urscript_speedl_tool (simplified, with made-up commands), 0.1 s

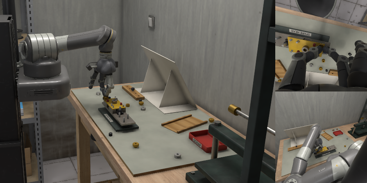R -142 588 1725, 0 100 -1, -52 0 85, 0, tips 0 -8 174, 30 111 168, 0 14 178, -30 110 167. Base. Camera 707, 1 32 95, 100 -3 0

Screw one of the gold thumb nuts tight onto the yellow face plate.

speedl(in_tool([0.000, 0.000, 0.000, 0.00, 0.00, 0.00]), a=5)
rq_move(255)
set_thumb([0.000, 0.000, 0.000])
set_index([0.000, 0.000, 0.000])
set_middle([0.000, 0.000, 0.000])
set_ring([0.000, 0.000, 0.000])
set_base([0.000, 0.000, 0.00])
